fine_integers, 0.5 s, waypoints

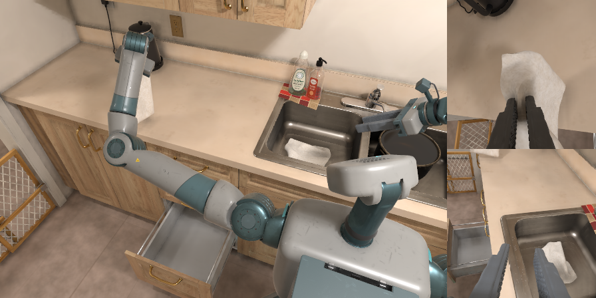R 445 16 1207, 26 72 -64, 94 -34 0, 36. L 472 866 1163, 36 48 -80, 19 -88 -44, 14. Camera -374 130 1834, 65 28 -71, 38 -93 -2
44534,1591,120680,-20221,-14244,-9469,3583,47151,86626,116296,-25926,-1265,-5573,1379

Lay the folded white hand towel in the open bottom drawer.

44522,1593,120679,-20224,-14238,-9481,3583,35137,86188,115424,-24613,-499,-3293,715
